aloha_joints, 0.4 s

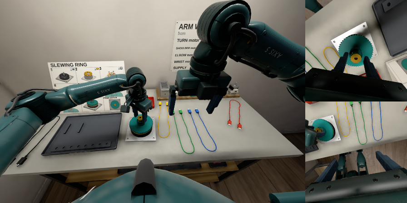R joints 95 39 -66 123 -71 110 -92, 327 -133 255, 0 0 -100, 0 -100 0, 110. L joints 79 20 -80 97 -100 98 34, 440 37 98, 0 1 -100, 66 75 1, 45. Torso joints 408. Base. Camera 113 -5 484, 75 -4 -66, -6 -100 0
[1.378, 0.354, -1.391, 1.687, -1.742, 1.706, 0.586, 0.41, 1.657, 0.685, -1.147, 2.153, -1.236, 1.925, -1.598, 1.00, 0.408, 0.000, 0.000, 0.000]

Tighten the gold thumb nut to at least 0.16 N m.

[1.378, 0.354, -1.391, 1.687, -1.741, 1.706, 0.586, 0.29, 1.657, 0.685, -1.147, 2.153, -1.236, 1.925, -1.598, 1.00, 0.408, 0.000, 0.000, 0.000]
